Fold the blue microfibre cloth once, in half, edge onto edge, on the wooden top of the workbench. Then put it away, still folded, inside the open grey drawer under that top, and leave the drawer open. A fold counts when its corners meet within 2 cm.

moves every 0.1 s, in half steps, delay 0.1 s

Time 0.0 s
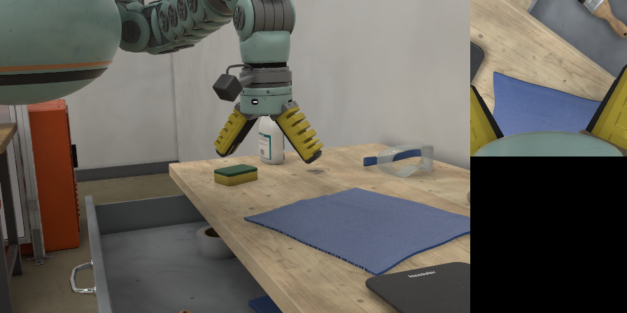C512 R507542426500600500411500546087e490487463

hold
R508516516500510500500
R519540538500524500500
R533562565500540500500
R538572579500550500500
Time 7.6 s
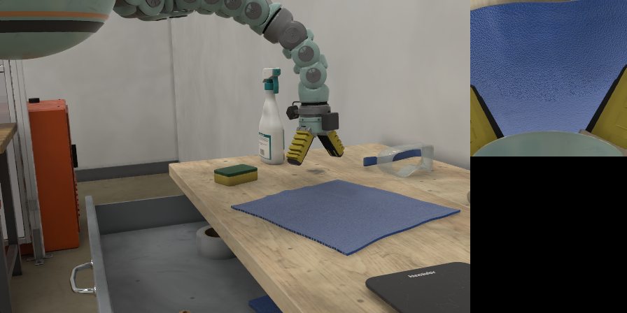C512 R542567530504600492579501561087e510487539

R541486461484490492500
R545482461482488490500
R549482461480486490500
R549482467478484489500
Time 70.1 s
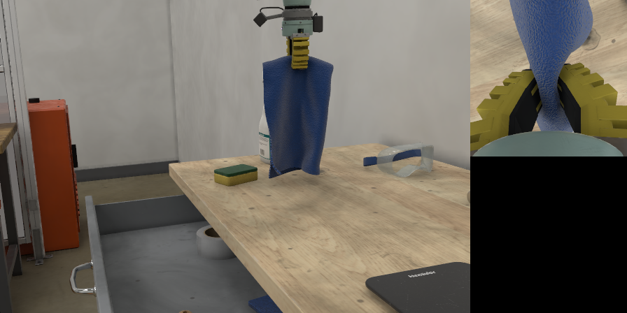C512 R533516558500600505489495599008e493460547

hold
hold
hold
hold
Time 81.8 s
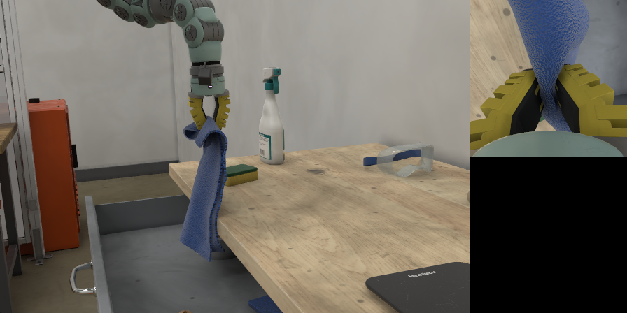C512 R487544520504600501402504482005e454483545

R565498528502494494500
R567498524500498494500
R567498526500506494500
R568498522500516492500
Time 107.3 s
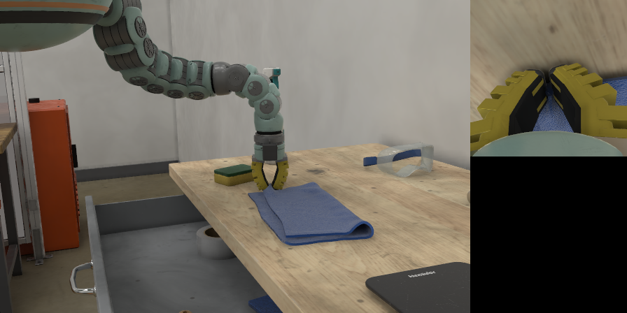C512 R515584543500600500600500496004e475524550

R504472492500496500500
R508456486500490500500
R508454484500484500500
R505458476500482500500
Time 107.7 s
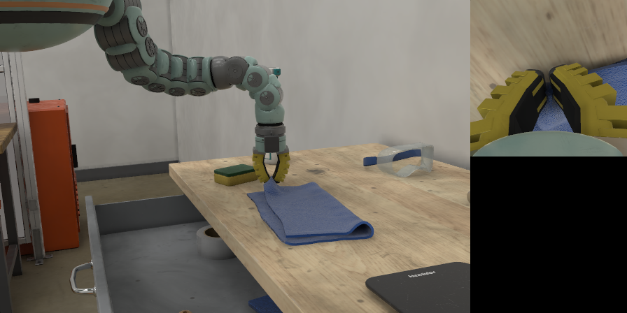C512 R516577541501600500600499501004e476520551

R501464470500480502500
R499474474498482502500
hold
hold
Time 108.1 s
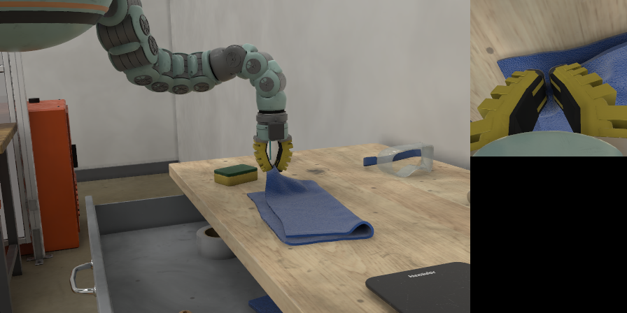C512 R516571536501600500599499513004e477519550

hold
R500500498
R494504498e498496504
R484512500
R478520501
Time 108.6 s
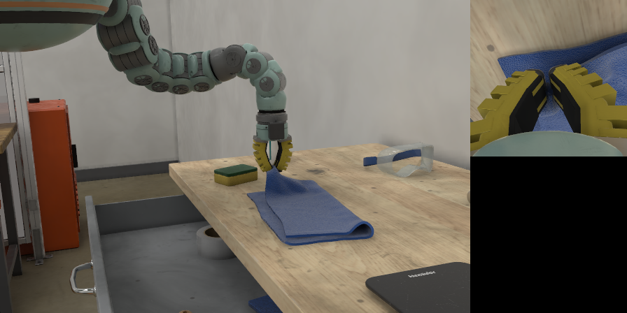C512 R515572536500600500599500512004e476519550

R478526501
R484528502
R488528502
R492522502
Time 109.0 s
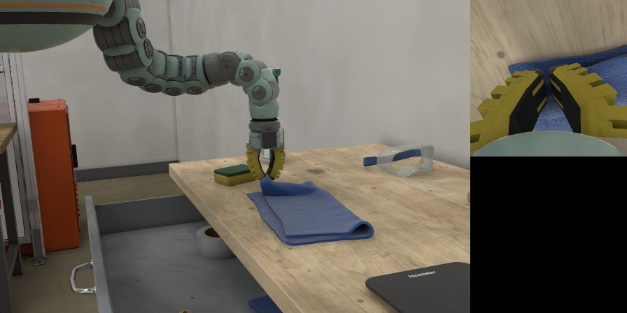C512 R511577536500600500599500513004e473522551

R496512500
hold
R500500500
hold
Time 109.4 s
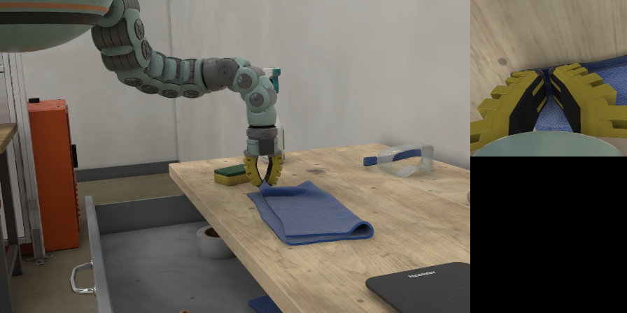C512 R511579537500600500599500512004e472522550

hold
R500502498
R500506498500500500537
hold
hold
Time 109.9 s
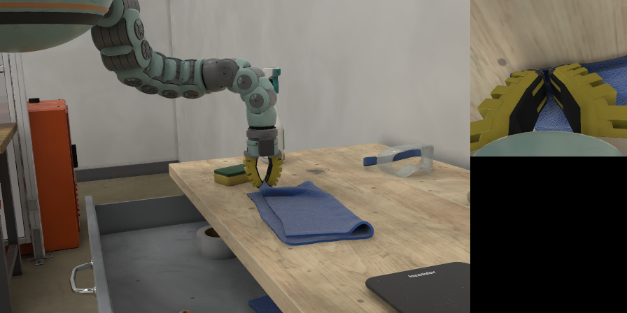C512 R511580536500600500599500512004e472523550

hold
hold
hold
hold
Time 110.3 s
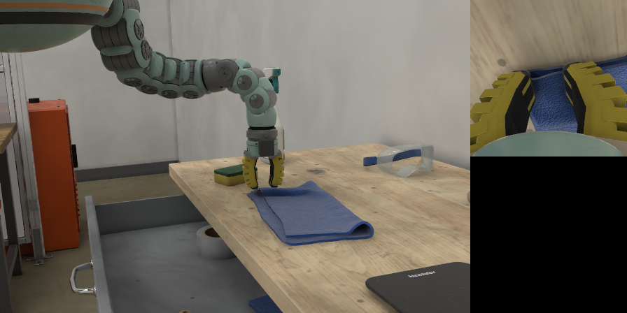C512 R511580536500600500599500512036e472523550

hold
R500498500
R500486500
R502468500
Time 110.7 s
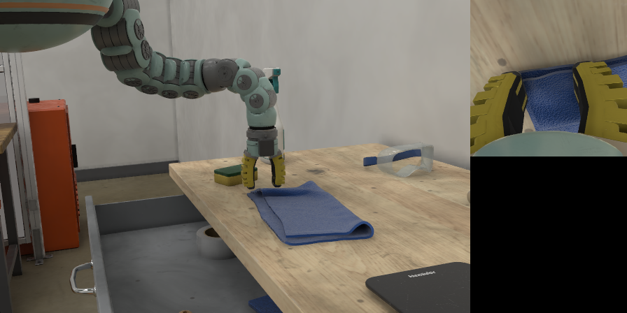C512 R511579536500600500599500512042e472522550

R502444500
R500432500
R500452500
R502480500
